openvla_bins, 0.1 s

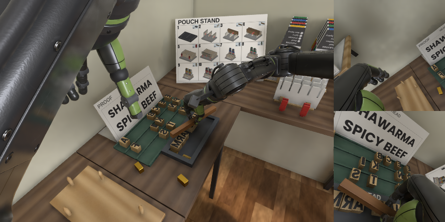R 91 29 651, 7 76 64, -61 -48 63, 3, tips 15 35 124, 16 61 124, 7 45 62, -10 42 56, -22 41 51. L -93 -17 283, 7 77 64, 85 29 -44, 96, tips 15 12 123, 21 -106 124, 4 -106 125, -13 -107 122, -28 -104 102. Base. Camera 514, -7 -77 -64

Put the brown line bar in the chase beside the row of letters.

129 132 126 127 116 119 0 128 128 128 128 128 128 128 128 128 128 128 128 128 128 128 128 128 128 128 128 128 255 128 128 128 128 128 128 128 128 128 128 128 128 128 128 128 128 128 128
